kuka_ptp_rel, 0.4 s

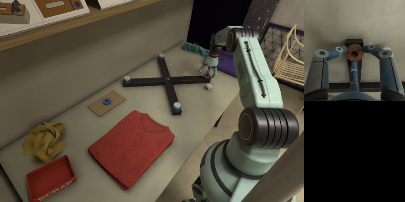R joints 55 66 52 4 60 -162, 384 -554 54, 0 1 -100, -26 97 1, 42, tips 0 -29 146, 25 16 146, -25 14 146. Torso joints 321. Base. Camera 64 472 761, 44 -57 -70, -77 -64 4

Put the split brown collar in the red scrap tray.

PTP_REL {A1 0.17, A2 -1.73, A3 0.09, A4 -0.06, A5 1.67, A6 -0.03}
GRIP(27.2)
SET_middle({middle_x 1.1, middle_y -0.3, middle_z -1.1})
